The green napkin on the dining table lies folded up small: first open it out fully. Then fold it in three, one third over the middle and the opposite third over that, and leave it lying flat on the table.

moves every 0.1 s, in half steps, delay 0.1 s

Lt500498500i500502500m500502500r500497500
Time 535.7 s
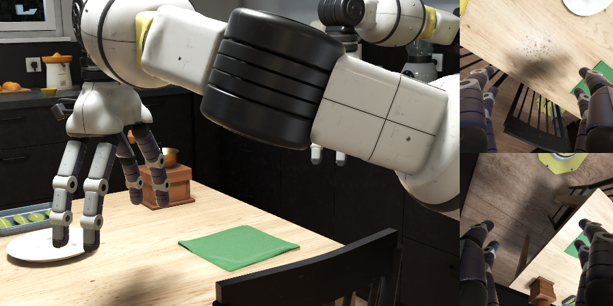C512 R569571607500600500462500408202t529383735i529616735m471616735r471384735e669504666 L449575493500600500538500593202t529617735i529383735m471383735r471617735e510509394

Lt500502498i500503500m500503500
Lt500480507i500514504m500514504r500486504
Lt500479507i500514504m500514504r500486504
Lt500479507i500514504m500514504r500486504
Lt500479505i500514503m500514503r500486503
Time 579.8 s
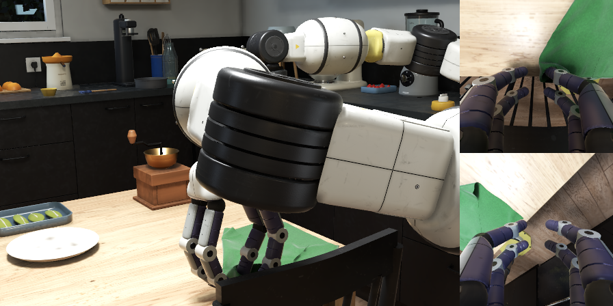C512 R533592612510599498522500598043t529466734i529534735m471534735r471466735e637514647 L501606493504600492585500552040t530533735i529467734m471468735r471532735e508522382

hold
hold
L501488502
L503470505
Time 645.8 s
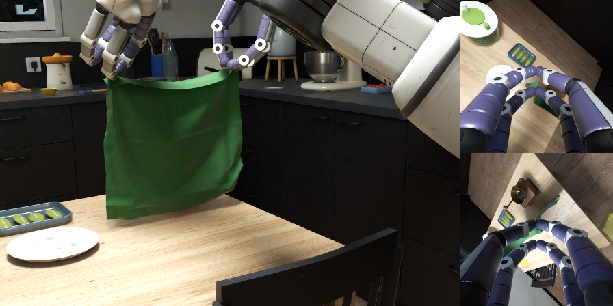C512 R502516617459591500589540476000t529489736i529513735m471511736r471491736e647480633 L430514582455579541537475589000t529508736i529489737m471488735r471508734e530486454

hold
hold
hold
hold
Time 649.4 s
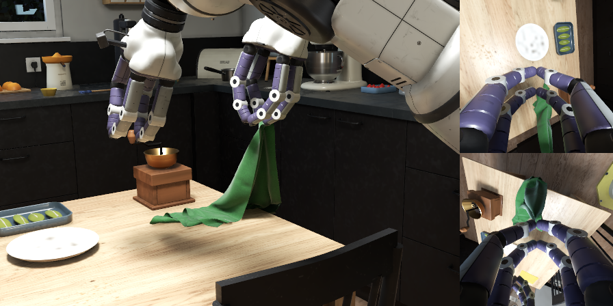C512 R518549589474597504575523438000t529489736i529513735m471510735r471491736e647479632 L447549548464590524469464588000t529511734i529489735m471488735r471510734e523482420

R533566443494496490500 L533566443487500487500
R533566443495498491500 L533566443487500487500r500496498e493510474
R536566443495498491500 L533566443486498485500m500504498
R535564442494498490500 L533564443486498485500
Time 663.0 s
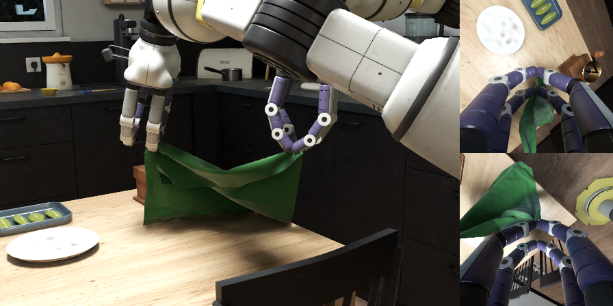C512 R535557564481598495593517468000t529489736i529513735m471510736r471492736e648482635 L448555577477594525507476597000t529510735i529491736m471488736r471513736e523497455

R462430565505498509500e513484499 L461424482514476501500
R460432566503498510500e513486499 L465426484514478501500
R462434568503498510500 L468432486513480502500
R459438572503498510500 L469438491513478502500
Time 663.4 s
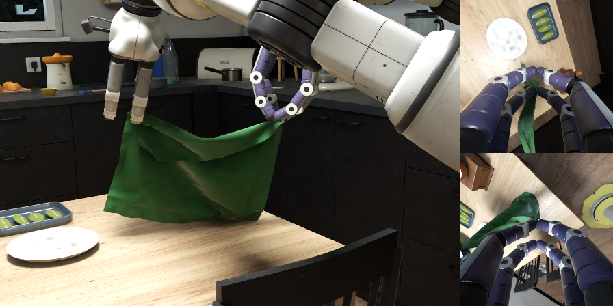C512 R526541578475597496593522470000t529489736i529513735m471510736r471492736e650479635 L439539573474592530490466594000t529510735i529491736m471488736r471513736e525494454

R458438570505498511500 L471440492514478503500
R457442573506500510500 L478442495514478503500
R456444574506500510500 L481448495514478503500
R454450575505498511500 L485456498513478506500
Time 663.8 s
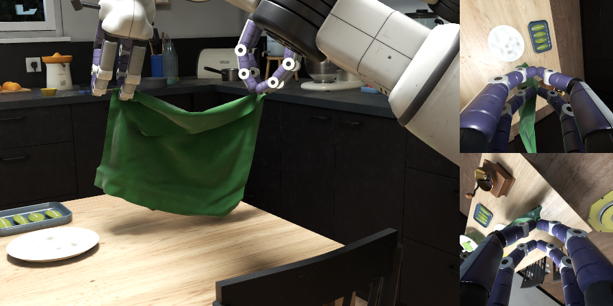C512 R517528594470595497592528473000t529489736i529513735m471510736r471492736e650479635 L434525572468588535475457587000t529510735i529491736m471488736r471513736e527490454

R452452578505498511500 L486458499513476506500e512470477
R453456577505498511500 L493464504515478505500
R454464575505500511500 L494472506515480505500
R471484545505502509500 L495488503509488504500
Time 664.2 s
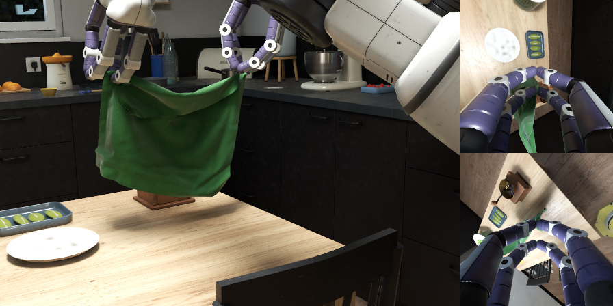C512 R507517611464593497591534475000t529489736i529513735m471510736r471492736e646481633 L431517572459583537462448576000t529510735i529491736m471488736r471513736e529485450

R489496516 L499496503
hold
Rt500523488i500468484m500468483r500533482 L502498499
Rt500518492i500476489m500475488r500525488
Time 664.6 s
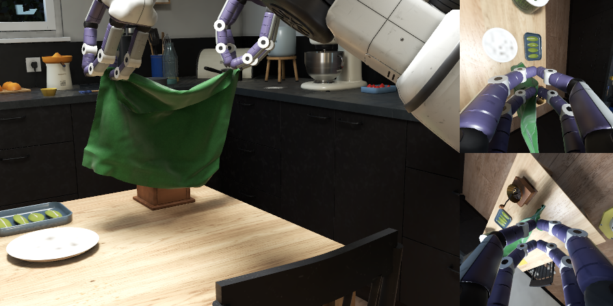C512 R504516615462592498590537475000t529489736i529513735m471510736r471492736e645482632 L430515573456582537460445573000t529510735i529491736m471488736r471513736e529483448

R499502498501500502500t500514494i500482493m500482492r500519492
hold
R500500500 L500500500
Rr500519491
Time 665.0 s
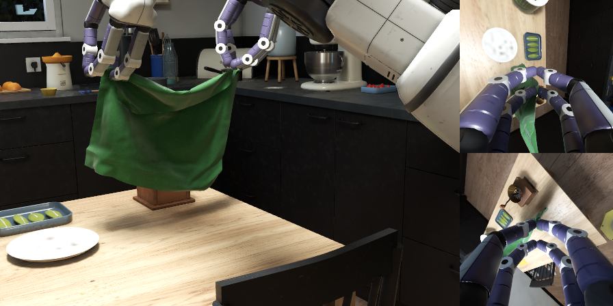C512 R504516615461592499589538475000t529489736i529513735m471511736r471491736e646481632 L430516573456582538460445573000t529510735i529491736m471488736r471513736e529483448

hold
R500500500
L500500500
hold
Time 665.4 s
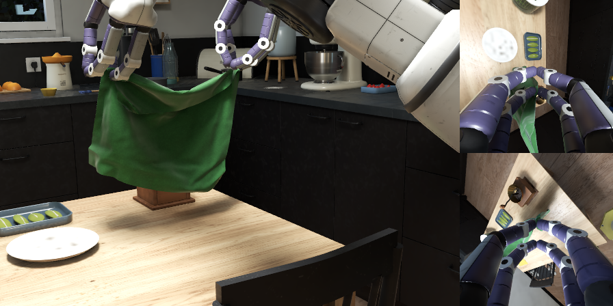C512 R504516615461592499589538475000t529489736i529513735m471511736r471491736e646481633 L430516573456582538460445574000t529510735i529491736m471488736r471513736e529483448

hold
hold
hold
hold
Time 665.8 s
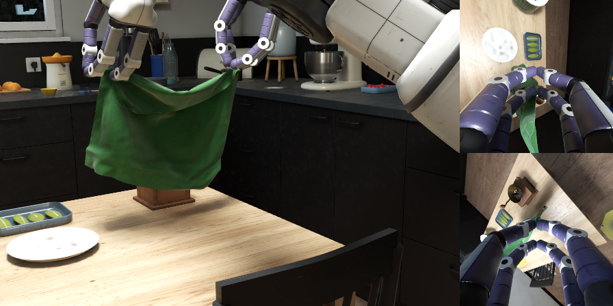C512 R504516615461592499589538475000t529489736i529513735m471511736r471491736e646481633 L430516573456582538460445574000t529510735i529491736m471488736r471513736e529483448

hold
hold
hold
hold
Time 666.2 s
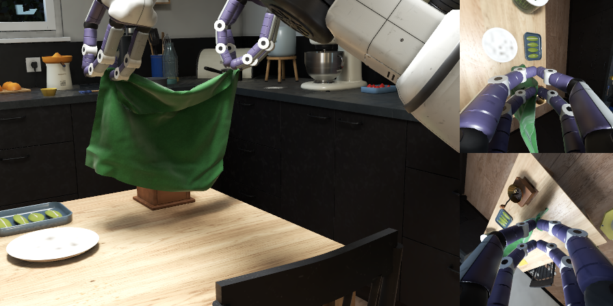C512 R504516615461592499589538475000t529489736i529513735m471511736r471491736e646481633 L430516573456582538460445574000t529510735i529491736m471488736r471513736e529483448

hold
hold
hold
hold
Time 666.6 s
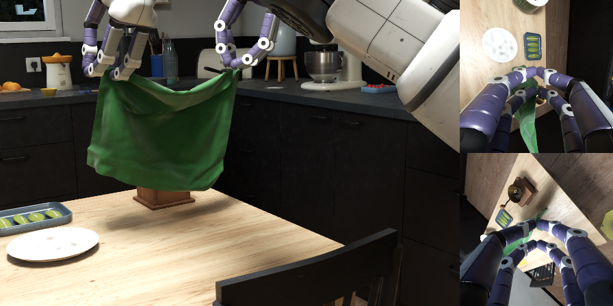C512 R504516615461592499589538475000t529489736i529513735m471511736r471491736e646481633 L430516573456582538460445574000t529510735i529491736m471488736r471513736e529483448

hold
hold
hold
hold
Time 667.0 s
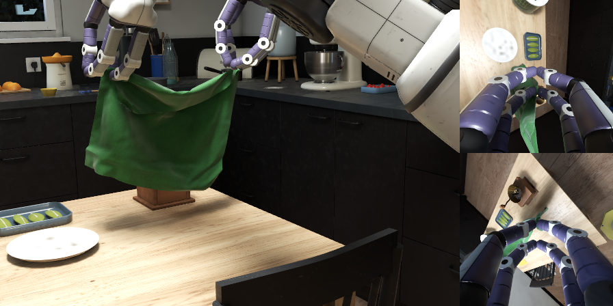C512 R504516615461592499589538475000t529489736i529513735m471511736r471491736e646481633 L430516573456582538460445574000t529510735i529491736m471488736r471513736e529483448

hold
hold
hold
hold
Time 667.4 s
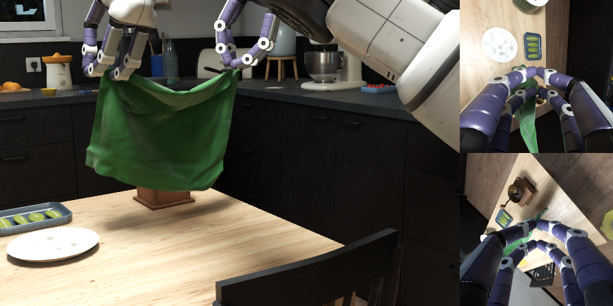C512 R504516615461592499589538475000t529489736i529513735m471511736r471491736e646481633 L430516573456582538460445574000t529510735i529491736m471488736r471513736e529483448

hold
hold
hold
hold
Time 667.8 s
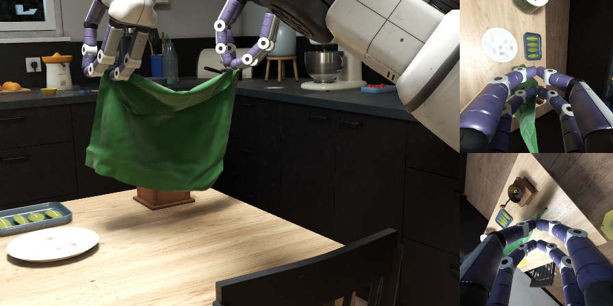C512 R504516615461592499589538475000t529489736i529513735m471511736r471491736e646481633 L430516573456582538460445574000t529510735i529491736m471488736r471513736e529483448

hold
hold
hold
hold
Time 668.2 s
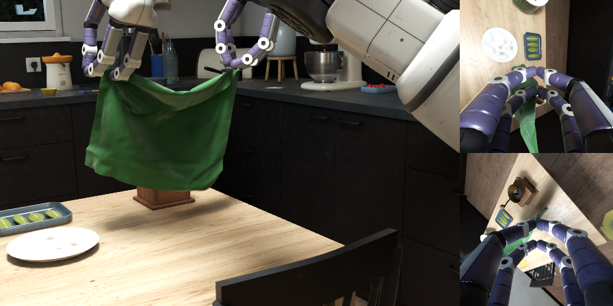C512 R504516615461592499589538475000t529489736i529513735m471511736r471491736e646481633 L430516573456582538460445574000t529510735i529491736m471488736r471513736e529483448

hold
hold
hold
hold
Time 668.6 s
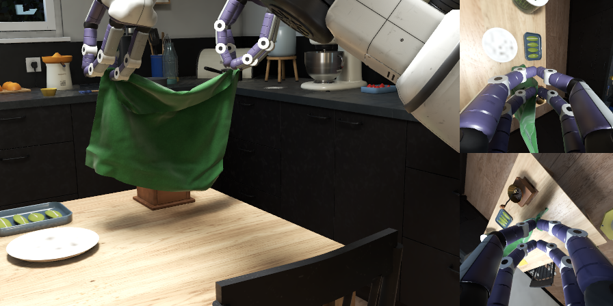C512 R504516615461592499589538475000t529489736i529513735m471511736r471491736e646481633 L430516573456582538460445574000t529510735i529491736m471488736r471513736e529483448

hold
hold
hold
hold
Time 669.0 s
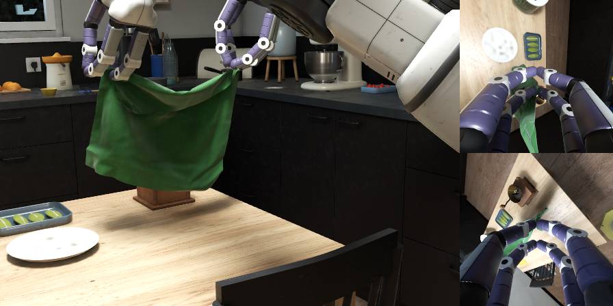C512 R504516615461592499589538475000t529489736i529513735m471511736r471491736e646481633 L430516573456582538460445574000t529510735i529491736m471488736r471513736e529483448

hold
hold
hold
hold
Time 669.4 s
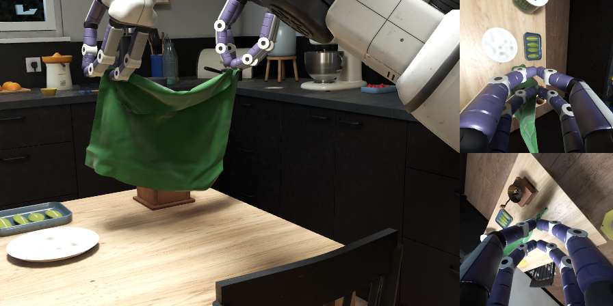C512 R504516615461592499589538475000t529489736i529513735m471511736r471491736e646481633 L430516573456582538460445574000t529510735i529491736m471488736r471513736e529483448

hold
hold
hold
hold
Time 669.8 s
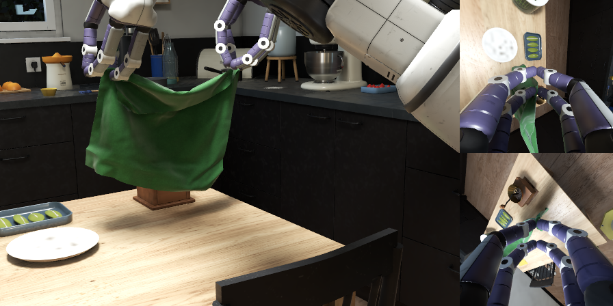C512 R504516615461592499589538475000t529489736i529513735m471511736r471491736e646481633 L430516573456582538460445574000t529510735i529491736m471488736r471513736e529483448

hold
hold
hold
hold
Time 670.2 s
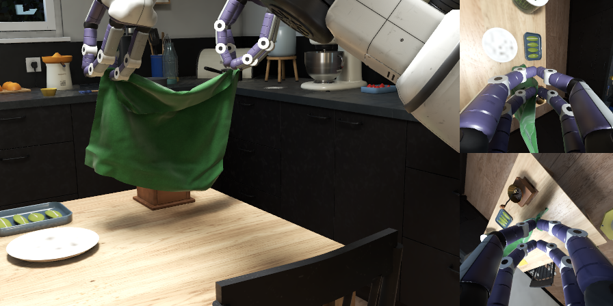C512 R504516615461592499589538475000t529489736i529513735m471511736r471491736e646481633 L430516573456582538460445574000t529510735i529491736m471488736r471513736e529483448

hold
hold
hold
hold
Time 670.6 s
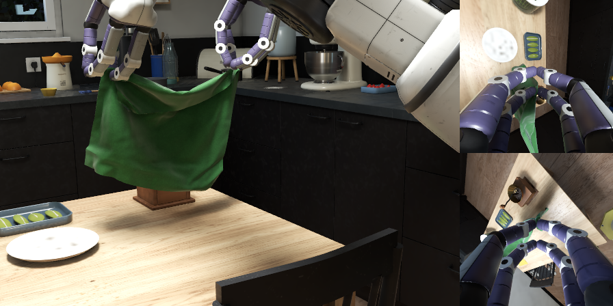C512 R504516615461592499589538475000t529489736i529513735m471511736r471491736e646481633 L430516573456582538460445574000t529510735i529491736m471488736r471513736e529483448

hold
hold
hold
hold
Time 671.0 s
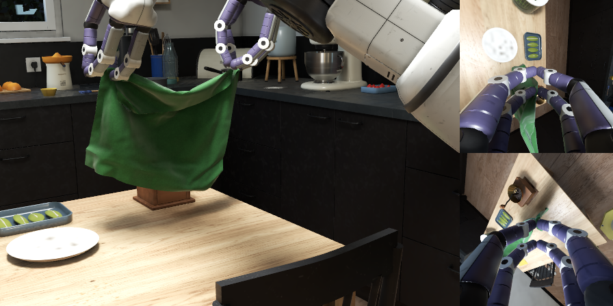C512 R504516615461592499589538475000t529489736i529513735m471511736r471491736e646481633 L430516573456582538460445574000t529510735i529491736m471488736r471513736e529483448

hold
hold
hold
hold
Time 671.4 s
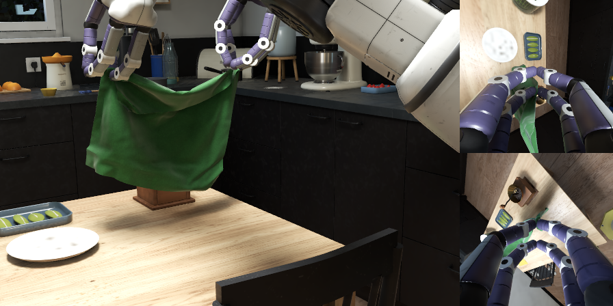C512 R504516615461592499589538475000t529489736i529513735m471511736r471491736e646481633 L430516573456582538460445574000t529510735i529491736m471488736r471513736e529483448

hold
hold
hold
hold
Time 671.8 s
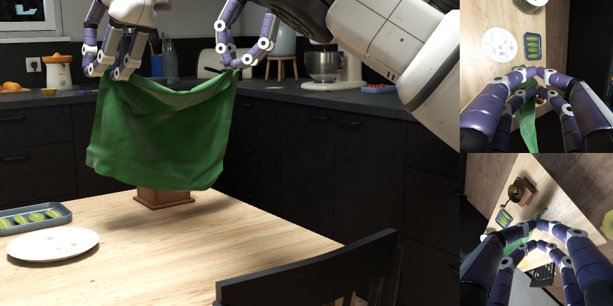C512 R504516615461592499589538475000t529489736i529513735m471511736r471491736e646481633 L430516573456582538460445574000t529510735i529491736m471488736r471513736e529483448

hold
hold
hold
hold
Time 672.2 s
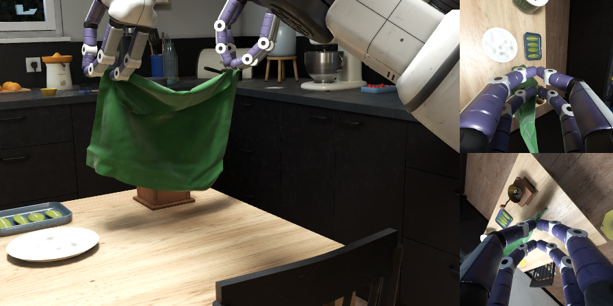C512 R504516615461592499589538475000t529489736i529513735m471511736r471491736e646481633 L430516573456582538460445574000t529510735i529491736m471488736r471513736e529483448

hold
hold
hold
hold
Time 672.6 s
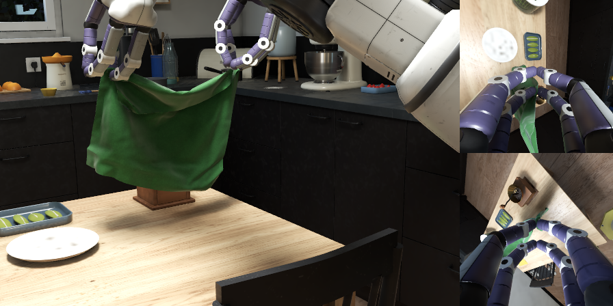C512 R504516615461592499589538475000t529489736i529513735m471511736r471491736e646481633 L430516573456582538460445574000t529510735i529491736m471488736r471513736e529483448

hold
hold
hold
hold
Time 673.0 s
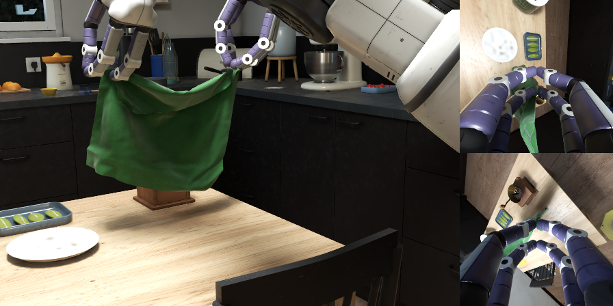C512 R504516615461592499589538475000t529489736i529513735m471511736r471491736e646481633 L430516573456582538460445574000t529510735i529491736m471488736r471513736e529483448

hold
hold
hold
hold
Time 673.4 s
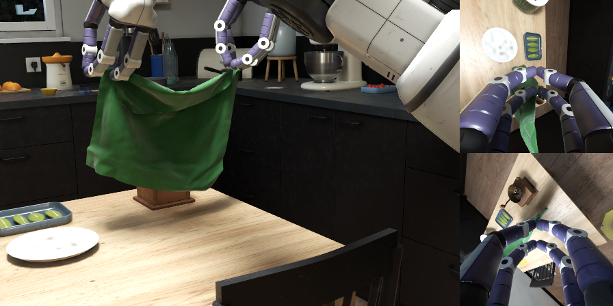C512 R504516615461592499589538475000t529489736i529513735m471511736r471491736e646481633 L430516573456582538460445574000t529510735i529491736m471488736r471513736e529483448

hold
hold
hold
hold
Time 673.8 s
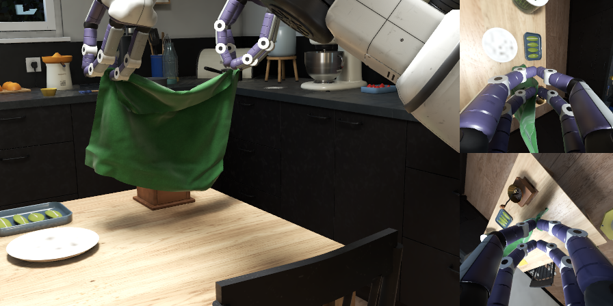C512 R504516615461592499589538475000t529489736i529513735m471511736r471491736e646481633 L430516573456582538460445574000t529510735i529491736m471488736r471513736e529483448

hold
hold
hold
hold
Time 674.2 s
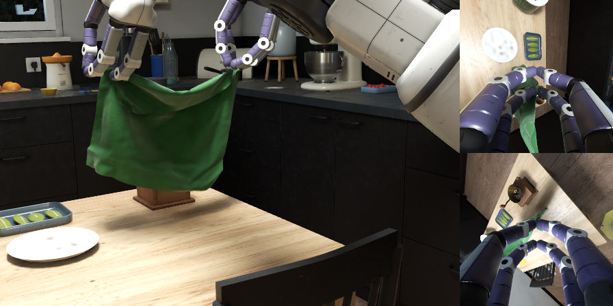C512 R504516615461592499589538475000t529489736i529513735m471511736r471491736e646481633 L430516573456582538460445573000t529510735i529491736m471488736r471513736e529483448

hold
hold
hold
hold
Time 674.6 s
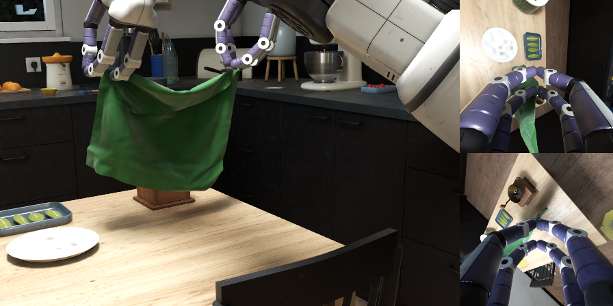C512 R504516615461592499589538475000t529489736i529513735m471511736r471491736e646481633 L430516573456582538460445574000t529510735i529491736m471488736r471513736e529483448

hold
hold
hold
hold
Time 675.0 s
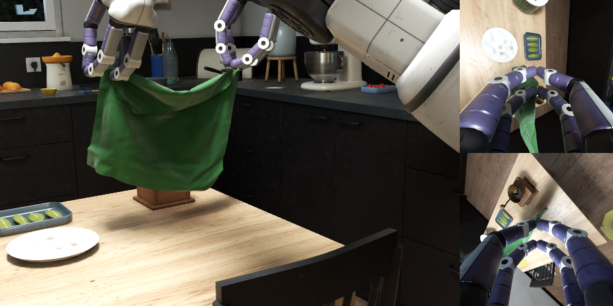C512 R504516615461592499589538475000t529489736i529513735m471511736r471491736e646481633 L430516573456582538460445574000t529510735i529491736m471488736r471513736e529483448

hold
hold
hold
hold
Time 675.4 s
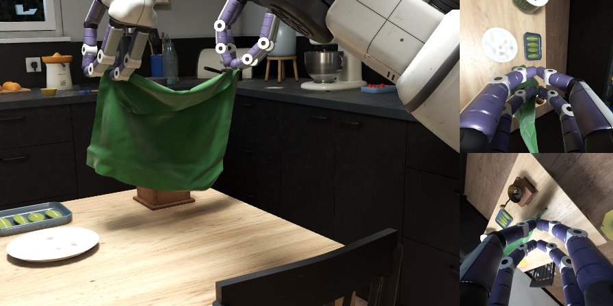C512 R504516615461592499589538475000t529489736i529513735m471511736r471491736e646481633 L430516573456582538460445574000t529510735i529491736m471488736r471513736e529483448

hold
hold
hold
hold
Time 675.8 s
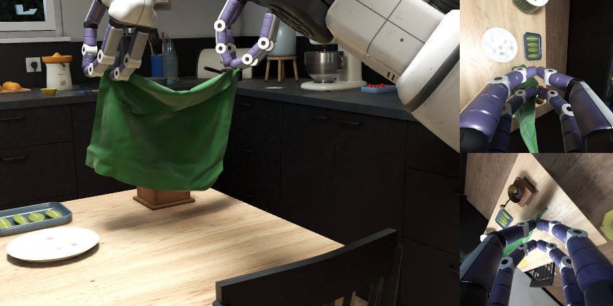C512 R504516615461592499589538475000t529489736i529513735m471511736r471491736e646481633 L430516573456582538460445574000t529510735i529491736m471488736r471513736e529483448

hold
hold
R500508500499500498500 L500518500497498499500
R500516500500500496500 L500536500496498498500
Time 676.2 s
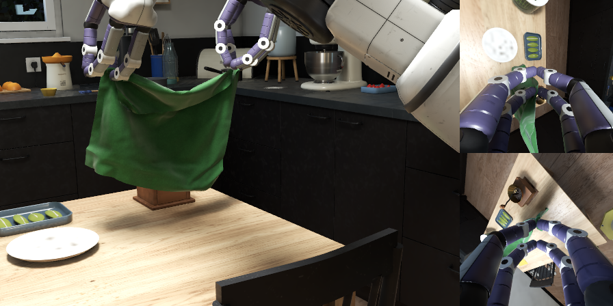C512 R504516615461592499589537475000t529489736i529513735m471511736r471491736e646481633 L430516573456582537460445573000t529510735i529491736m471488736r471513736e529483448

R501524497500500496500 L499554503492498495500
R503528493500498496500 L499560498491498494500
R508532490499498494500 L505568497490498492500
R511540484498500492500e499506505 L507576489489498493500
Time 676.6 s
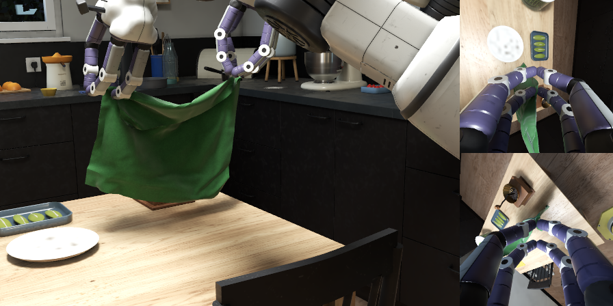C512 R505522614464593498591534476000t529489736i529513735m471511736r471491736e645483633 L431528573459585532457451576000t529510735i529491736m471488736r471513736e528487450

R515546475498500492500e501504506 L510582482486498492500
R521546469498498492500i500480492m500480491r500521491 L516582476485498490500
R526546461497498490500t500517492i500477490m500476489r500524488 L520576471486496488500
R529548452497498488500t500519491i500474488m500473487r500527486 L525574464485496486500m500539480
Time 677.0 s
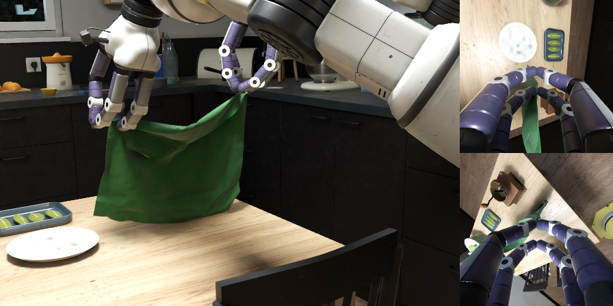C512 R509531608469595497593529476000t529489736i529513735m471511736r471491736e645484635 L433546568464590523453461579000t529510735i529491736m471488736r471513736e525491450

R532548445497498488500t500521490i500471486m500470485r500530484 L526568458482496485500
R537548438496498486500t500524488i500468484m500467483r500533482 L529566452478496483500e499512514
R541546436495498484500t500526487i500465482m500465481r500536480 L533558450475496482500m500539480
R542546430495498484500 L534554444475496482500
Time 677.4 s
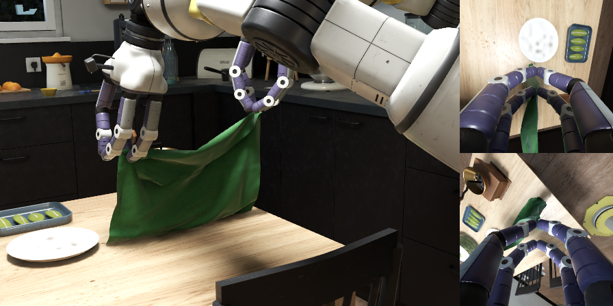C512 R517542596478597495595521476000t529489736i529513735m471510736r471491736e645486636 L440561558472596510447477582000t529510735i529491736m471487736r471513736e523493449

R543544425495498484500 L536548441475494482500
R545542424495498484500e486502488 L537542438475494482500
R544538426495498484500e486500485 L536536441475494482500
R543534427496498486500 L536532443478496483500
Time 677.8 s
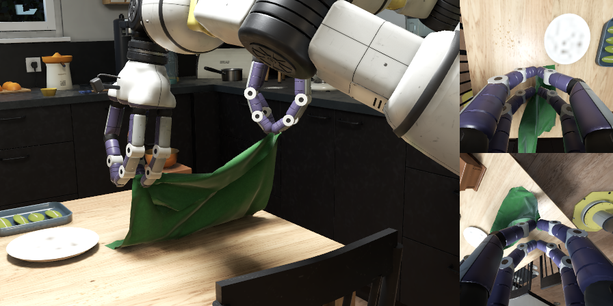C512 R527552579487599493597511476000t529489736i529513735m471510735r471492736e644486635 L449572544484598492443497582000t529510735i529491736m471487737r471512736e522495449

R537530438496498486500 L531526451482496485500
R534524444495498489500 L529520455483496487500
R527518456497498490500 L523516465484496489500
R521514466496498493500 L518512472488498491500
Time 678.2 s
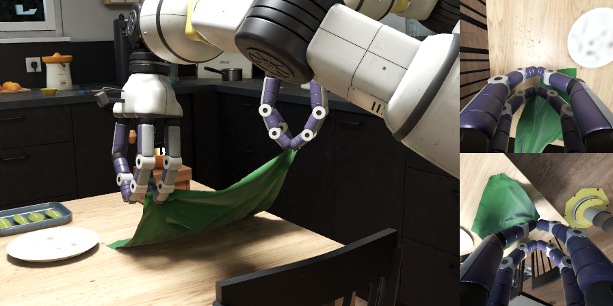C512 R536558566495599491597503477000t529489736i529513735m471510735r471492736e642486633 L456577533493598480441512580000t529510735i529491736m471487737r471512736e521497447

R509508480497498495500 L509508483
Rt501523488i500468484m500468483r500533482
Rt501522489i500470485m500469484r500531484
Rt500517492i500477490m500477489r500523489
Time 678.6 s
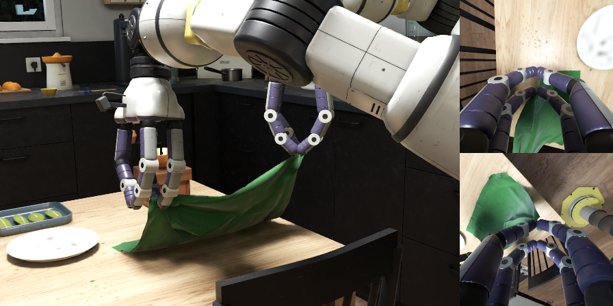C512 R538560563497600490598500478000t529489736i529513735m471510735r471492736e640487632 L457579530496597477441516579000t529510735i529491736m471487737r471512736e520498447

R500500500t500513494i500482492m500482492r500519491
hold
L500498500
L502498499
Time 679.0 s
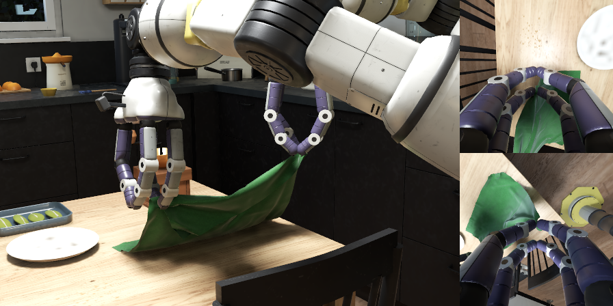C512 R538560563498599490598500478000t529489736i529513735m471511736r471491736e640487632 L457579530496597476441517579000t529510735i529491736m471487737r471512736e520498448

hold
hold
hold
hold
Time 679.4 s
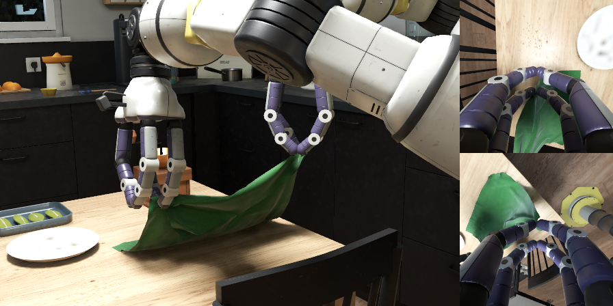C512 R538560563498599490598500478000t529489736i529513735m471511736r471491736e640487632 L458578530496597476441517579000t529510735i529491736m471487737r471512736e521498448

hold
hold
hold
hold
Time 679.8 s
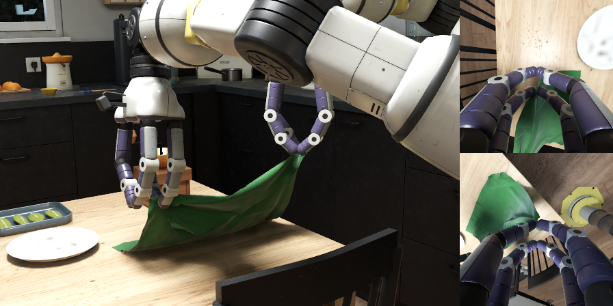C512 R538560563498599490598500478000t529489736i529513735m471511736r471491736e640487632 L458578530496597476441517579000t529510735i529491736m471487737r471512736e520498448

hold
hold
hold
hold
